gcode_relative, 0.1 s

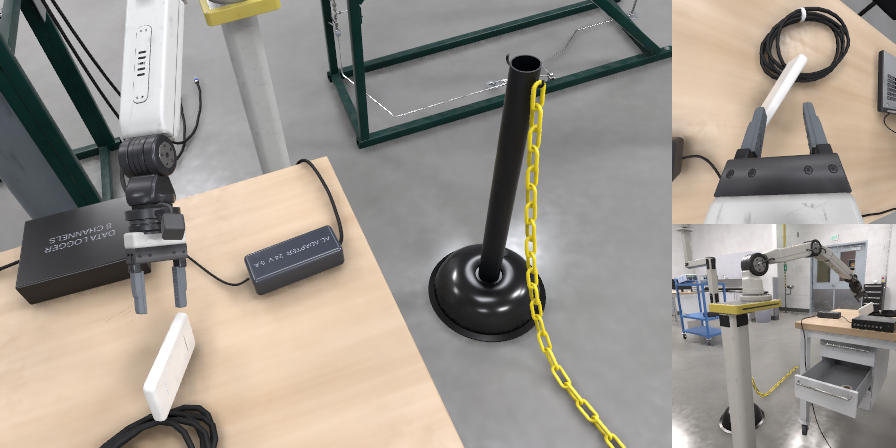R 831 -250 484, 72 -21 -66, 21 -84 49, 42. Camera 1305 -96 1084, -64 13 -75, 30 95 -10

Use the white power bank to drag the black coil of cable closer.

G91 G1 X-3.9 Y1.0 Z-2.8 A3.0 B-1.6 C-2.9 S45.0
